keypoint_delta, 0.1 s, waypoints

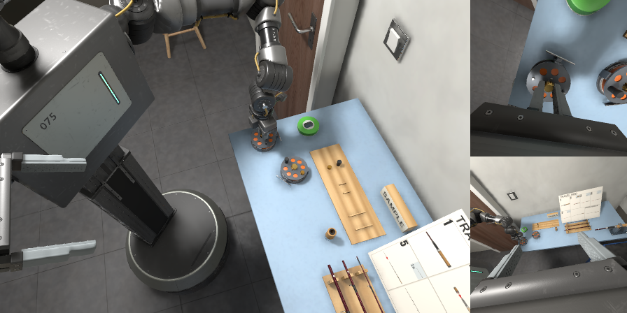R -235 369 148, 77 58 27, 32 1 -95, 110. L 14 948 621, 0 100 0, 43 0 -90, 17. Base. Camera 999, -8 87 49, 100 9 0

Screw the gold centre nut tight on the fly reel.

R501500500 L500503500483500513518500487 B500500500
